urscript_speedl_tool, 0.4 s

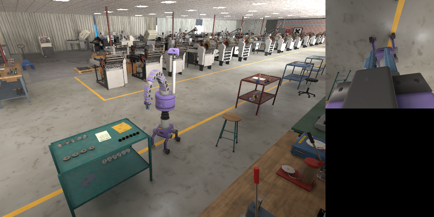R -224 1087 2279, 0 100 1, -85 0 52, 23. Base. Camera 1256, 0 43 90, 100 0 0

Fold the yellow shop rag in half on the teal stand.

speedl(in_tool([0.000, 0.001, 0.000, 0.00, 0.00, 0.00]), a=5)
rq_move(192)
set_base([0.274, -0.040, -0.207])
